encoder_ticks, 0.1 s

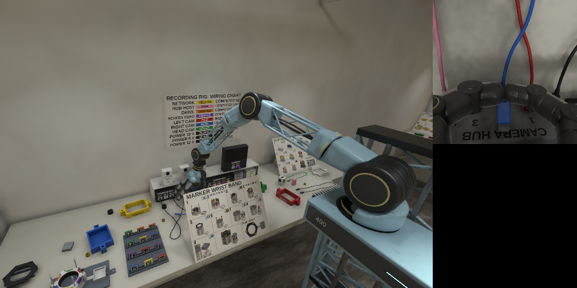R joints 83 72 12 71 -10 34 -73, 292 -792 835, 12 -5 -99, 99 2 12, 0, tips 0 -12 158, 30 111 168, 0 7 161, -30 110 168. Torso joints 692. Base. Camera 704 221 1636, -44 -81 -39, -89 46 5
2990,2871,2188,2853,1938,2429,1221,0,0,-12,158,30,111,168,0,7,161,-30,110,168,692,0,0,2048

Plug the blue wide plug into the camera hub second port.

2989,2872,2188,2851,1938,2430,1221,0,0,-9,156,30,110,168,0,2,158,-30,110,168,692,0,0,2048
